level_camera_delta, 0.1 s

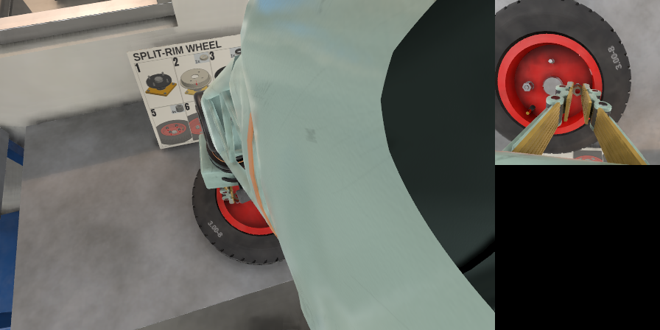R -18 647 219, 0 100 0, -99 0 -13, 18. Base. Camera 1575, 1 91 42, 100 -1 0

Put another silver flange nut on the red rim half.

R500503501500500500492 B500500500
